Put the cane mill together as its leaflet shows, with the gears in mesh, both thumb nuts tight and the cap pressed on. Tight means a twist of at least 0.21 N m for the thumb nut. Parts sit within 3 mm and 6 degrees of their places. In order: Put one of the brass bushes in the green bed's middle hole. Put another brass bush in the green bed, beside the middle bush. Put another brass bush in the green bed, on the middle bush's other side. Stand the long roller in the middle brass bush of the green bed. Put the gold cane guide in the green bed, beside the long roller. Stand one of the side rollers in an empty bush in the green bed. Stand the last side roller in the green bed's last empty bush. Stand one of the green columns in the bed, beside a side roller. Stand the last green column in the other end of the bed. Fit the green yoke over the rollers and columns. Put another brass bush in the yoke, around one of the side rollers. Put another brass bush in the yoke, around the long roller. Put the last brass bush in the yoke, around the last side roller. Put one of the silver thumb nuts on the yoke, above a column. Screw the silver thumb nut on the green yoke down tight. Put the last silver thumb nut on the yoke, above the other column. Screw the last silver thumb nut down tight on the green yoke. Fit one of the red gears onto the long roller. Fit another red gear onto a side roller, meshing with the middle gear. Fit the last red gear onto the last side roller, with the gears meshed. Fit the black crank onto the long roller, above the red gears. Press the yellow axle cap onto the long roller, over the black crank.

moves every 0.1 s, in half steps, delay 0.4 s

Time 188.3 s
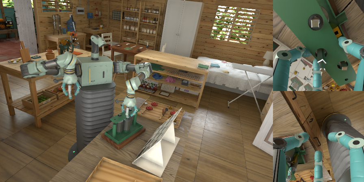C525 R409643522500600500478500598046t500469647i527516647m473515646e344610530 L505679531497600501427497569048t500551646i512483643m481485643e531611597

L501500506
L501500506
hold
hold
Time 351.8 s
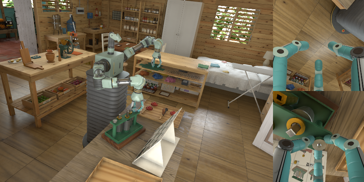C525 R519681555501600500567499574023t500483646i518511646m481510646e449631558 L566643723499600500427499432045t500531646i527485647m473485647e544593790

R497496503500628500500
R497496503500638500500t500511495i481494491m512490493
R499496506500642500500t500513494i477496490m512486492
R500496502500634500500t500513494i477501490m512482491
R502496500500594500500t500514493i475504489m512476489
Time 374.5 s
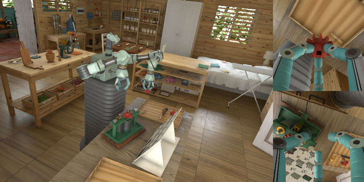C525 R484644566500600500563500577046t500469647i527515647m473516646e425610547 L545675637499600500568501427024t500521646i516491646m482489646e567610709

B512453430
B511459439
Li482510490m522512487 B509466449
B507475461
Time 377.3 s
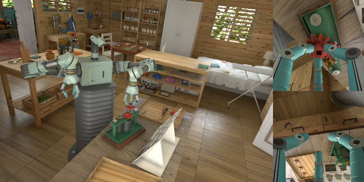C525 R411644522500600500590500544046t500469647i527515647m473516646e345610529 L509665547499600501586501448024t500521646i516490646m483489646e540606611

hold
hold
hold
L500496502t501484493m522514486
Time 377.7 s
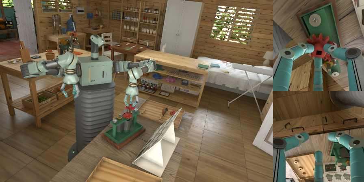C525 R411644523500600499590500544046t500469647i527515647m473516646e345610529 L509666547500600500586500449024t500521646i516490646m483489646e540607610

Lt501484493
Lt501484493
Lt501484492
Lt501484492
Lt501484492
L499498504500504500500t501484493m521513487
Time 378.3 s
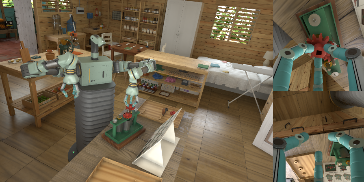C525 R411644523500600500590500544046t500469647i527515647m473516646e345610529 L509666546500600500586500449024t500521646i516490646m483489646e540607610

L498502508500512500500t501484493
L496508509500516500500t501484493
L498512508t501484492
L499514506t501484492
L499514504t501484492
L499510504t501484493
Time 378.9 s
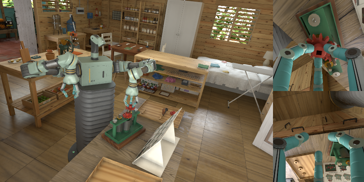C525 R411644523500600500590500544046t500469647i527515647m473516646e345610529 L508667547500600500583500444024t500521646i516490646m483489646e540608610

Lt501484493
Lt501484493
Lt501484493
L499496504t502484492
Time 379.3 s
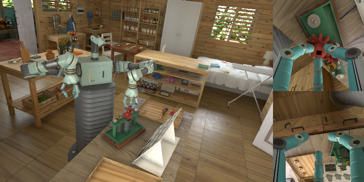C525 R411644523500600500590500544046t500469647i527515647m473516646e345610529 L508669547500600500582501443024t500521646i516490646m483489646e541609610

Lt502484492
Lt502484492
L499496504500498500500t502484493
L500496502500492500500t502484493
L500498502500486500500t502484493
L501502502498488500500t502484492
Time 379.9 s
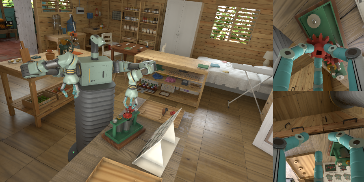C525 R411644523500600500590500544046t500469647i527515647m473516646e345610529 L508670547500600500582500443024t500521646i516490646m483489646e541610610

L499508504t502484492
L499510504t502484492m520513487
L499510504500498502500t502484492
L500506502t502484492
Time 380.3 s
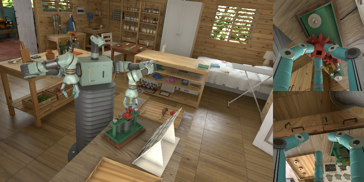C525 R411644523500600500590500544046t500469647i527515647m473516646e345610529 L508670547500600500585500447024t500521646i516490646m483489646e541610610

Lt502484492
L500498502500500500500t502484492
Lt502484492
Lt502484492
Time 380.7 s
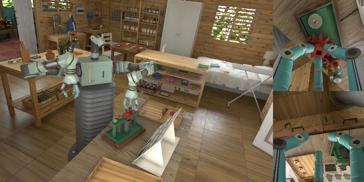C525 R411644523500600500590500544046t500469647i527515647m473516646e345610529 L508673547499600500586500449024t500521646i516490646m483489646e541612610

Lt502484492
L499500504t502484492
L501506504t501488495i486507493m516510491
Lt500496498i495503498m506504497
Lt500501500i501500500m499500500
Lt500502500i502499500m498499500
Lt500503500i502498500m498499500
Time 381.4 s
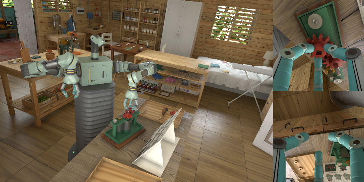C525 R411644523500600500590500544046t500469647i527515647m473516646e345610529 L508673547499600500586501449024t500521646i516490646m483489646e541612609

Lt500504500i503498500m497498500
Lt500503500
Lt500501500i504498500m497499500
L500496502
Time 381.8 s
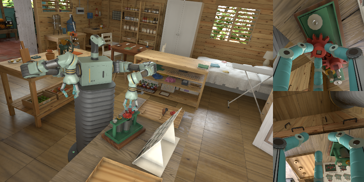C525 R411644523500600500590500544046t500469647i527515647m473516646e345610529 L508674547499600500586501449029t500523646i518489647m481488647e542613610

L499480504
L504460507500502500500t500501500m499500500
L531448524500512500500
L563452546500522500500
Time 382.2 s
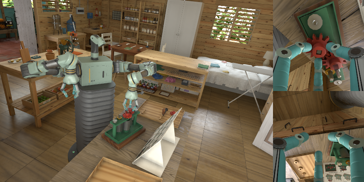C525 R411644523500600500590500544046t500469647i527515647m473516646e345610529 L508674547499600500586501449036t500526646i522487647m478487647e542613610

L598478570500534500500
L620506586500540500500
L630528594500544500500
L632534595500546500500
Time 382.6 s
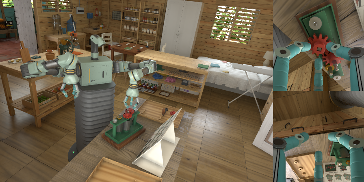C525 R411644523500600500590500544046t500469647i527515647m473516646e345610529 L511668549499600500584501446038t500527646i523486647m477487647e542609611

L632536595500548500500
R498498501 L631536597500548500500
L631536597500546498500
L631536597500546498500
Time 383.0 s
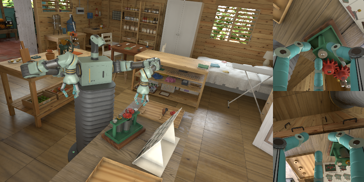C525 R411644523500600500590500545046t500469647i527515647m473516646e345610529 L532669563499600500568500427038t500527646i523486647m477487647e552609628

L631538597500546498500
L631540597500548500500
L632538595500548500500
L632536593500548498500
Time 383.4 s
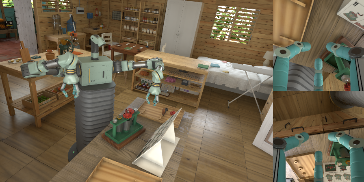C525 R411644523500600500590500544046t500469647i527515647m473516646e345610529 L556676580499600500544500410038t500527646i523486647m477487647e560614649

L630536592500546498500
L628540594500546498500
L621538590499544498500
L608536581499542498500t500503500i503499500m497498500
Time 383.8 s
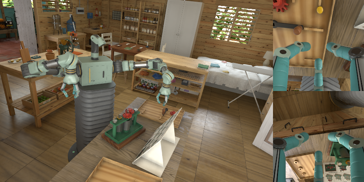C525 R411644523500600499590500544046t500469647i527515647m473516646e345610529 L580684597498600500516500401038t500527646i523486647m477487647e562619664

L575538557500530498500
L541540534500518498500i502499500m498499500
L511530513
L501512504
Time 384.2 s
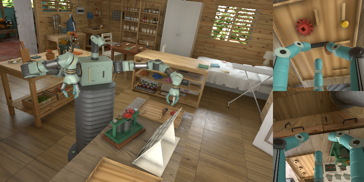C525 R411644523500600499590500544046t500469647i527515647m473516646e345610529 L603691614499600500489500401038t500527646i523486647m477487647e563624671

hold
hold
hold
hold
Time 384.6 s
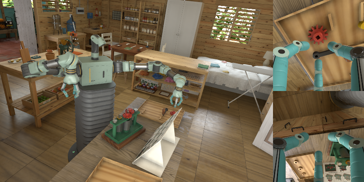C525 R411644523500600499590500544046t500469647i527515647m473516646e345610529 L612698620499600500478500403043t500530646i526485647m474485647e563627670

hold
L494496499
L492494498
hold
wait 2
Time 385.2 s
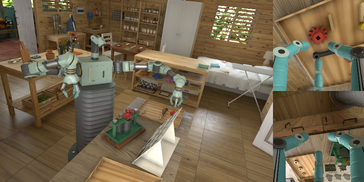C525 R411644523500600499590500544046t500469647i527515647m473516646e345610529 L612698620499600500478500402044t500530646i526485647m474485647e563628670

L500520500
L502546500
L502574500
L501582502
L500572502
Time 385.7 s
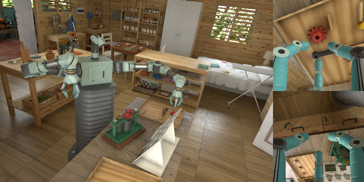C525 R411644523500600499590500544046t500469647i527515647m473516646e345610529 L611698619499600500478500402044t500530646i526485647m474485647e563628670

L499550504
L498524501
hold
hold
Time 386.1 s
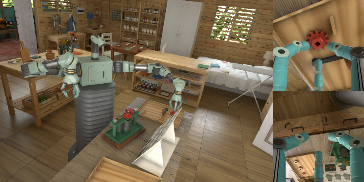C525 R411644523500600499590500544046t500469647i527515647m473516646e345610529 L612709619499600500478500403044t500530646i526485647m474485647e564633668

hold
hold
Lt500496500i496502500m504502500
Li495503500
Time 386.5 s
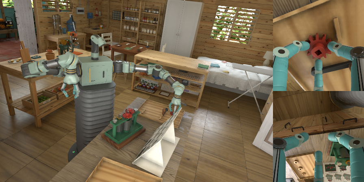C525 R411644523500600499590500544046t500469647i527515647m473516646e345610529 L612716619499600500478500402044t500530646i526485647m474485647e564636667

Lt500496500i495503500m504503500
Lt500496500i495503500m504503500
Lt500496500i495503500m504503500
Lt500496500i495503500m505502500
Lt500496500i499500499m505502500
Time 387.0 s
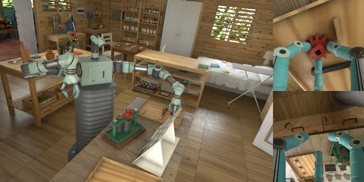C525 R411644523500600499590500544046t500469647i527515647m473516646e345610529 L612716619499600500478500402038t500527646i523487647m477486647e564636667

Lt500498500m502501500
Lt500495498i490506495m508504496
Lt500490495i483510492m513508492
Lt500489495i483510492m514508492
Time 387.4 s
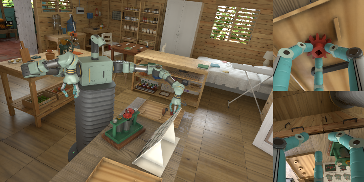C525 R411644523500600499590500544046t500469647i527515647m473516646e345610529 L612716619499600500478500402027t500522647i519489648m482490647e564636667

hold
L496492501
L496476501
L494454499e499474496
L479426485500506500500t500489495i484510492m515508492
L458404468500510500500t500487494i482511490m517509491
L434388449500518500500t500486494i480512489m519510490
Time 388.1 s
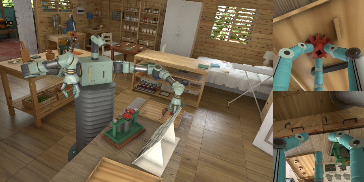C525 R411644523500600499590500544046t500469647i527515647m473516646e345610529 L612716619499600500478500402024t500521646i517490646m483491646e564636667

L418384438500522500500t500485493i479513488m519510489
L401400425500526500500
L386420416500530500500
L377436411502532500500
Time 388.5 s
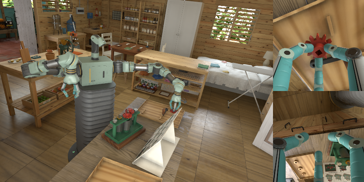C525 R412644523500600499590500544046t500469647i527515647m473516646e345610529 L609706617499600500475500403024t500521646i517490646m483491646e564630669

L374442409501534502500
L372440408500534502500
L370440408500532502500
L370438406498532500500
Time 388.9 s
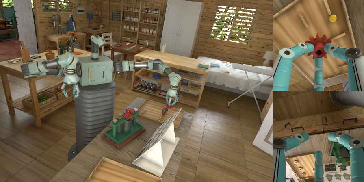C525 R411644523500600499590500544046t500469647i527515647m473516646e345610529 L593689604500600500461500408024t500521646i517490646m483491646e563621668

L372440406500532500500
L376444407500534500500
L378446408500534502500e457456393
L378448408500534502500
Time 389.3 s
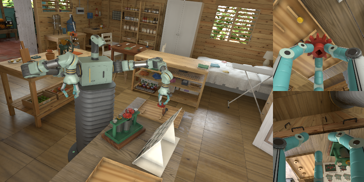C525 R411644523500600500590500544046t500469647i527515647m473516646e345610529 L571679587500600500442500418024t500521646i517490646m483491646e561614657

L378446408498532501500
L376444409498532500500
L373442410498532500500
L373444410500534500500i480513488
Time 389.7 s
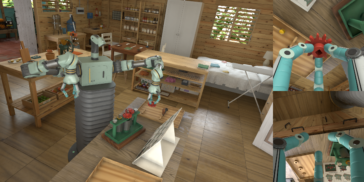C525 R411644523500600499590500544046t500469647i527515647m473516646e345610529 L549669570500600501427500432024t500521646i517490646m483491646e555607640

L375448411500534502500
L377460411500534502500
L379474412498534501500
L389510420498530500500
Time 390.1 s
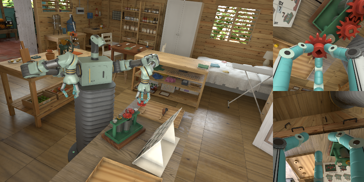C525 R411644523500600500590500544046t500469647i527515647m473516646e345610529 L526660553500600500414500448024t500521646i517490646m484491646e544599621

L405544434498526500500
L436564458
L468560480498508501500
L493538496
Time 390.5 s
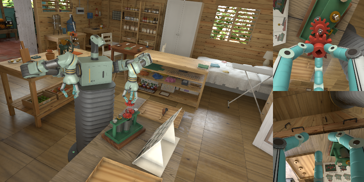C525 R411644523500600499590500544046t500469647i527515647m473516646e345610529 L504653536499600501405500468024t500521646i517490646m484491646e526595603

hold
Lt500484492i481514489
hold
hold
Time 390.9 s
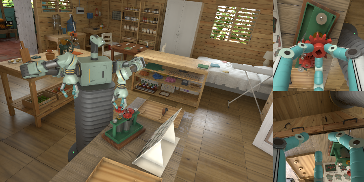C525 R411644522500600500590500544046t500469647i527515647m473516646e346610529 L490662526500600501402500479024t500521646i517490646m484491646e516602592

L499496504
hold
L503502507500498498500
L504512509499494498500
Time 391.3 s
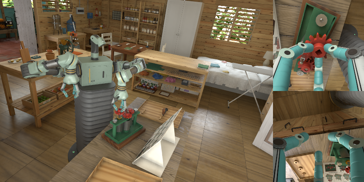C525 R411644523500600500590500544046t500469647i527515647m473516646e345610529 L490665526499600500402499479024t500521646i518490647m484491646e517603592

L504520509497492495500
L502522509
L501518506
L501516504
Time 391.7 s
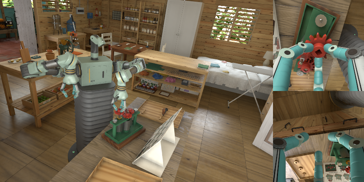C525 R411644522500600500590500544046t500469647i527515647m473516646e345610529 L490665526499600500402499479023t500521646i518490647m484491646e517603592

L501512504
hold
hold
hold
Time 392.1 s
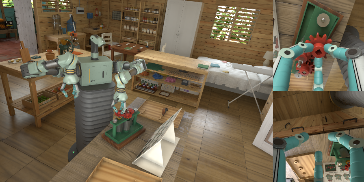C525 R411644523500600500590500544046t500469647i527515647m473516646e345610529 L491669527502600499403501476023t500521646i518490647m484491646e519605592

Li479514488m517510491
hold
L501496506
L502496509
hold
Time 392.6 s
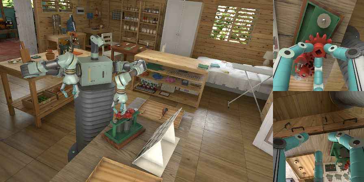C525 R411644523500600500590500544046t500469647i527515647m473516646e345610529 L491671526502600499403501476023t500521646i518490647m484491646e519606592

L503496507
hold
hold
L501500506502502500500
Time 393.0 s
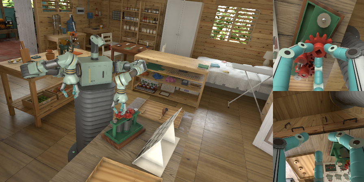C525 R411644523500600500590500544046t500469647i527515647m473516646e345610529 L491671527502600499403501476023t500521646i518490647m484491646e519606592

L501506506502504500500
L501510506500504500500
L501510504500504500500
L501506506500504500500
hold
L501498506
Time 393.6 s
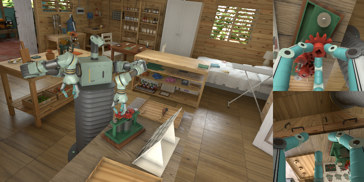C525 R411644523500600500590500544046t500469647i527515647m473516646e345610529 L491672527501600499403501477023t500521646i518490647m484491646e520606592

hold
hold
L501502506
L501506506t501488495i484510492m513508493
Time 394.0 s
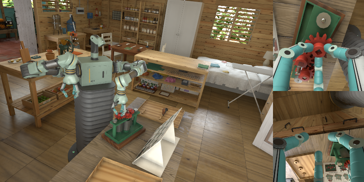C525 R411644523500600500590500544046t500469647i527515647m473516646e345610529 L491673527501600499402501479023t500521646i518491647m484491646e520607592

L501506506t500496498i494504498m504503498
Lt500501500i501500500m499500500
Lt500502500i502499500m498499500
Lt500502500i502498500m497498500
Lt500503500i503498500m496497500
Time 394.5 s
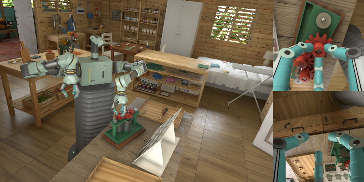C525 R411644523500600500590500544046t500469647i527515647m473516646e345610529 L491674527501600499402501479024t500521646i518490647m484491646e520608592

Lt500503500i502498499m497498500
Lt500501500
Li502498499m497498500
Li501499500
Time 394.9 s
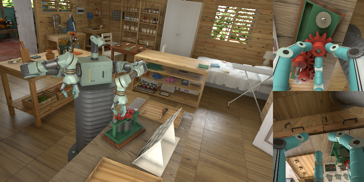C525 R411644523500600500590500544046t500469647i527515647m473516646e345610529 L491675527501600499402501479031t500525646i522489648m481489646e520608592

L501494504t500501500
L501478504
L504456507500498500500
L520430521500490500500
L541418545500478500500
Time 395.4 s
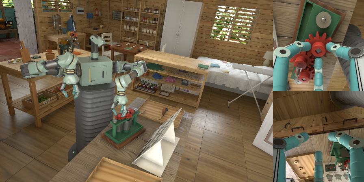C525 R411644523500600500590500544046t500469647i527515647m473516646e345610529 L491675527501600499402501479036t500526646i524487647m478487646e520608592

L572432577500462502500
L597462603500452502500
L612500617500444502500
L615526622502442500500
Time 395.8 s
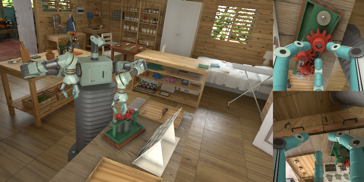C525 R411644523500600500590500544046t500469647i527515647m473516646e345610529 L492669528502600500403501478038t500527646i524487647m477487646e520604593

L616542620502440500500
L614546617502440500500
L613544615502440500500
L611544614502440500500
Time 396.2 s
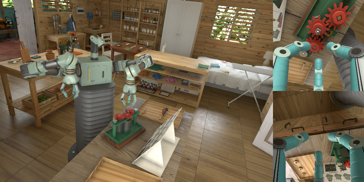C525 R411644523500600500590500544046t500469647i527515647m473516646e346610529 L507660543501600499412500452038t500527646i524487647m477487646e535599609

L612544617502440500500
L614546617500442500500
L617546616500442500500
L617544614500442500500
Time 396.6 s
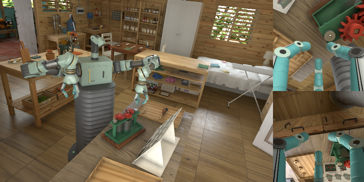C525 R411644523500600500590500544046t500469647i527515647m473516646e345610529 L528668564500600500436500423038t500527646i524487647m477487646e551604631

L617544612502440500500
L615544611502440500500
L611542613502440499500
L609540614500442498500
